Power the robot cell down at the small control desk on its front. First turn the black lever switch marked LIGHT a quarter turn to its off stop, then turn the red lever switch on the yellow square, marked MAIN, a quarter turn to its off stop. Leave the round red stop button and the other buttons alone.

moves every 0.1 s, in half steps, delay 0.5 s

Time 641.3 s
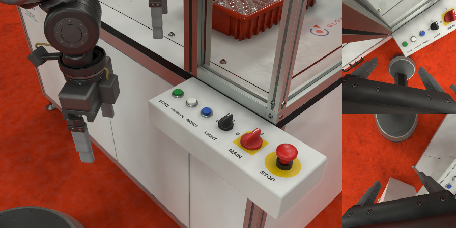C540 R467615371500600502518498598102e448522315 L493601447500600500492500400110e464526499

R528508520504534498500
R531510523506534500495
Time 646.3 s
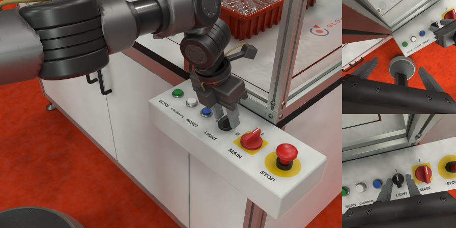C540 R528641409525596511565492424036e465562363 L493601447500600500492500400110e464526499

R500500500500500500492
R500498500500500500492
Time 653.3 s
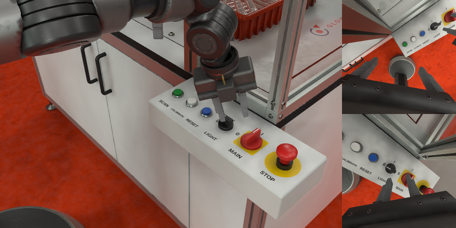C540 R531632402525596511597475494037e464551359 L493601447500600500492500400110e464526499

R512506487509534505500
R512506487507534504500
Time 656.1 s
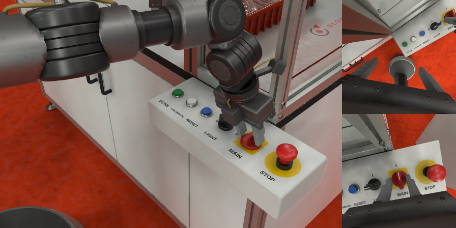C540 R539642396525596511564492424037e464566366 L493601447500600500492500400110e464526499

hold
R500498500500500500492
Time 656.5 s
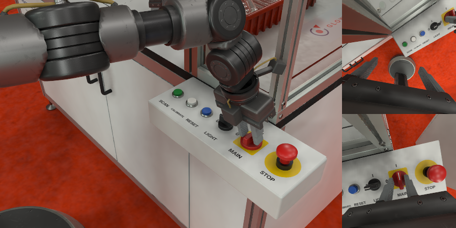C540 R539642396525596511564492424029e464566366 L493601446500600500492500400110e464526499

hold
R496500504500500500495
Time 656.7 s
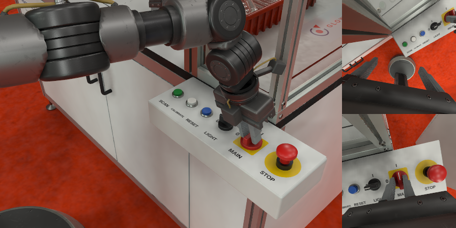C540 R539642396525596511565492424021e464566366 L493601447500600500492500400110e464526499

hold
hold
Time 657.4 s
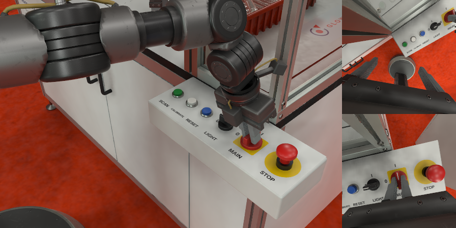C540 R539642395525596511564492424012e464566366 L493601446500600500492500400110e464526499

R497496506490464496500
R497496506488460495500
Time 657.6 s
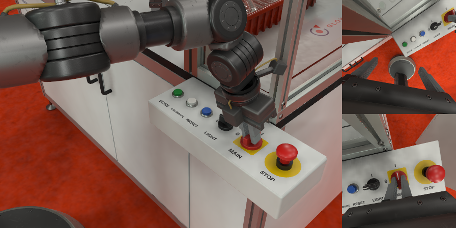C540 R539642395525596512565492424012e464566366 L493601446500600500492500400110e464526499

R497496506488460495500
R497496506490462493500
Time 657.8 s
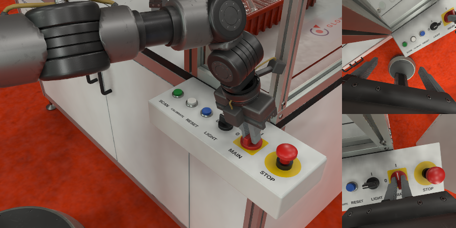C540 R539642395524596511570491429012e464566366 L493601446500600500492500400110e464526499

R497496506490462493500
R496496504490462493500
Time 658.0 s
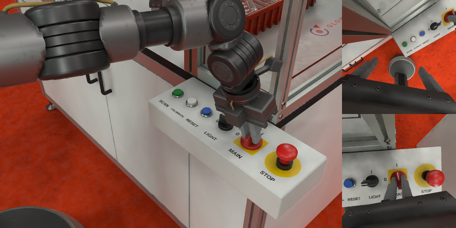C540 R540642395524596511576488436013e464565366 L493601446500600500492500400110e464526499

R496494504488462495500
R496494504488462495500
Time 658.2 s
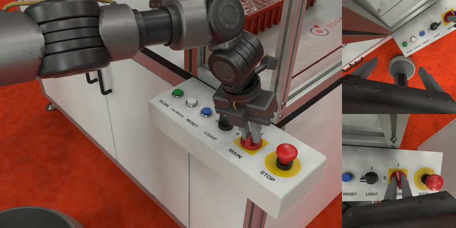C540 R540642395524596511584485447013e464564366 L493601446500600500492500400110e464526499

R496494504490464493500
R496494504490464493500
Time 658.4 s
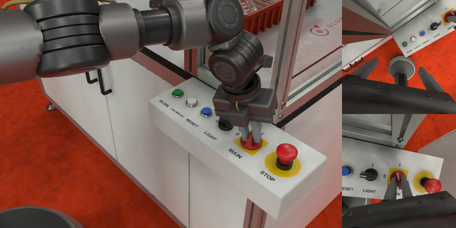C540 R540641395524596511589482459014e464563365 L493601446500600500492500400110e464526499

R494496503488464492500
R494496503488464492500e498492496
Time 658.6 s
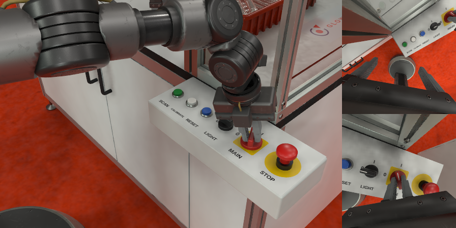C540 R540641395524596512593480468014e465562364 L493601446500600500492500400110e464526499

R494496503490464493500
R494494503491464495500
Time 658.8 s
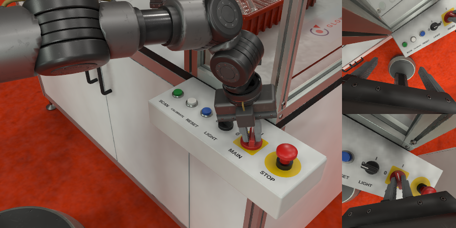C540 R540641395524596512596478485014e464562364 L494601446500600500492500400110e464526499

R494494503490464493500
R494494503490464493500
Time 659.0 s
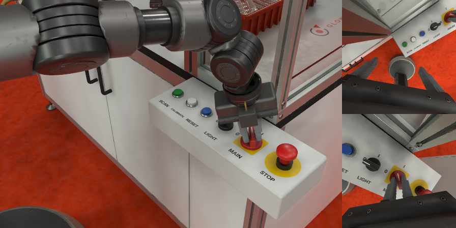C540 R540642395524596512597477498015e465561364 L493601446500600500492500400110e464526499

R494494503490464493500
R494494503490464493500
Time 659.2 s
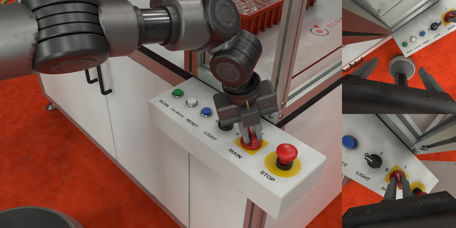C540 R540642395524596511596475511015e464560364 L494601447500600500492500400110e463526499

R494492503490466493500
R494494503493472493500
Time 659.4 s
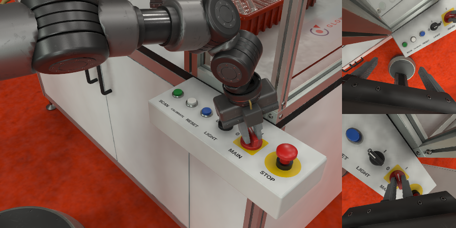C540 R540642396524596512594474523015e464560363 L494601446500600500492500400110e463526499

R494494503497476494500e502496489
R494494503498482496500
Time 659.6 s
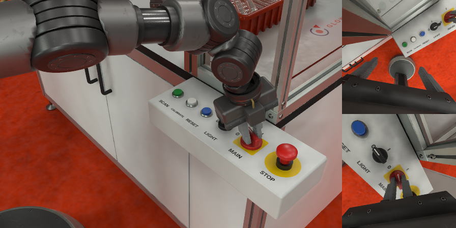C540 R540642396524596511591474533015e464559364 L494601446500600500492500400110e463526499

R496496502497490497500
R496496502499494499500
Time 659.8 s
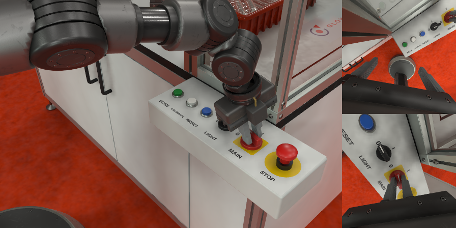C540 R540641396524597511585474546015e464558364 L494601446500600500492500400110e463526499

hold
hold
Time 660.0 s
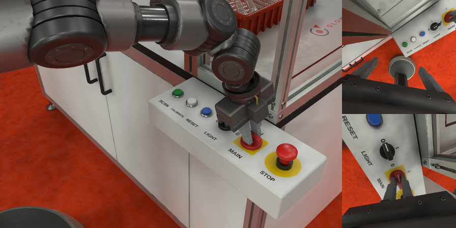C540 R540641396524596510577475559015e464557364 L493601446500600500492500400110e463526499

hold
R496496502501498499514
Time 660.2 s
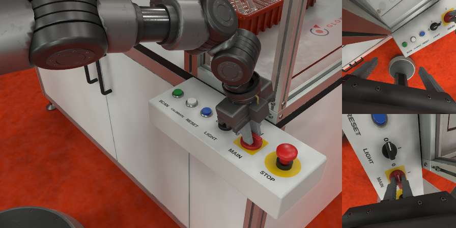C540 R540641396524596511574475563015e464558364 L494601446500600500492500400110e464526499

R496496502501498499510
hold
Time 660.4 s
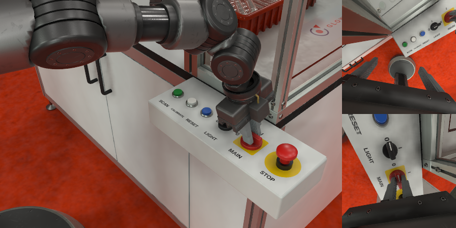C540 R540641396524597510573475564014e464558365 L493601447500600500492500400110e464526499

hold
R500496500501500499503
R499492499
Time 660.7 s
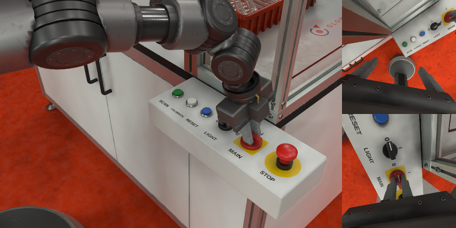C540 R540641396524597510573475564014e464558365 L493601446500600500492500400110e464526499

R494484497500500500509
R490478496
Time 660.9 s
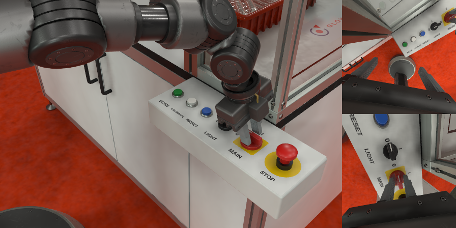C540 R539641396524597510573475564024e464558364 L493601447500600500492500400110e464526499

R488472495500500500511
R484468491
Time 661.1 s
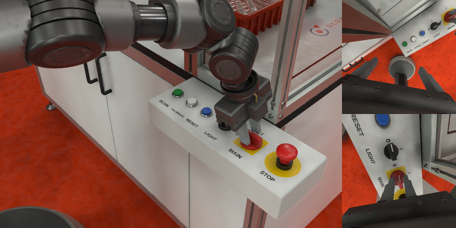C540 R539641396524596511572475564024e464557364 L493601446500600500492500400110e463526499

R478464485500500500516
R469458477
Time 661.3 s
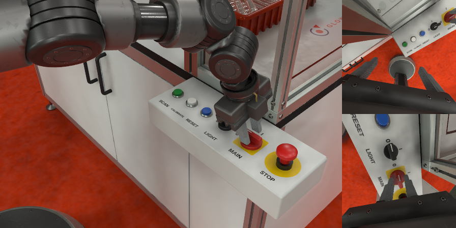C540 R539640396525596511572474564033e464556363 L493601447500600500492500400110e464526499

R462456470500500500519
R455458469
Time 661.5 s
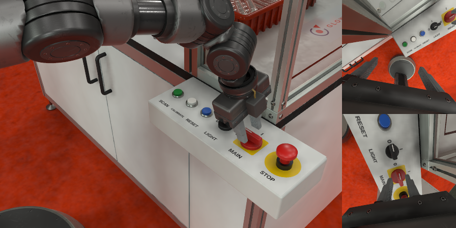C540 R538637396525596511572474564040e464554362 L493601447500600500492500400110e464526499

R448460465500500500519
R442462457
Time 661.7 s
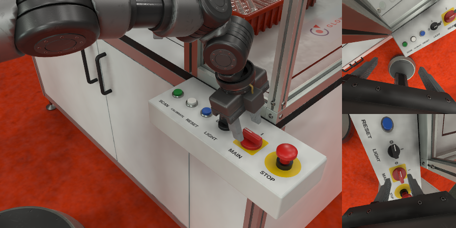C540 R536634394525596511572474564051e464550359 L493601447500600500492500400110e464526499

R440466453500500503519
R442472454
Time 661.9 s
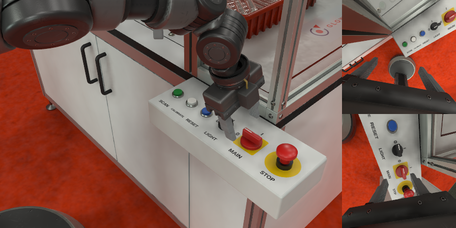C540 R533629392525596511572474564067e463545354 L493601447500600500492500400110e464526499

R448478459
R453482465
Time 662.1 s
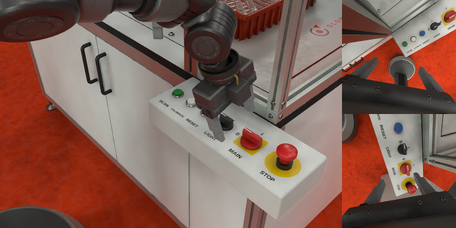C540 R528625389526596511572474564084e462539348 L493601446500600500492500400110e464526499

R464486472
R472492477
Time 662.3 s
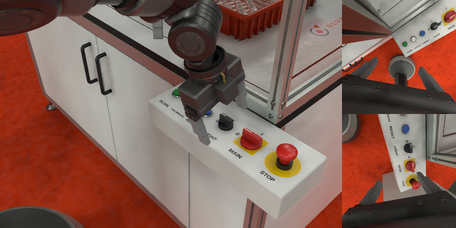C540 R521621384526596511572474564100e459533340 L493601447500600500492500400110e464526499

R483496486
hold
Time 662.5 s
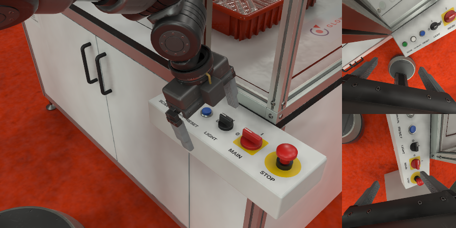C540 R517619381525596511572474564110e457529333 L493601446500600500492500400110e464526499

R499500499
hold
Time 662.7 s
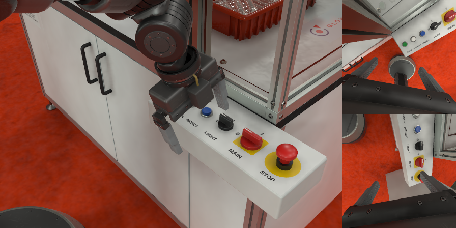C540 R510616376525596511572474564110e454526327 L493601446500600500492500400110e464526499

hold
hold
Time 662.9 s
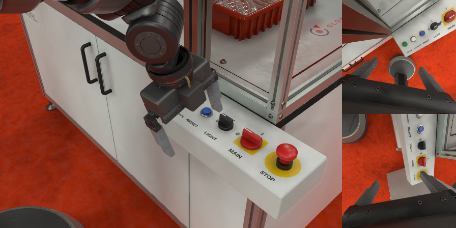C540 R508616374525596511572474564110e452524324 L493601446500600500492500400110e464526499

hold
hold
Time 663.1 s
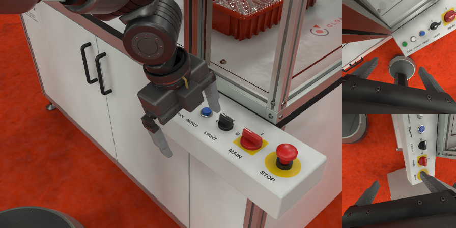C540 R507616374525596511572474564110e452524323 L493601446500600500492500400110e464526499

hold
hold
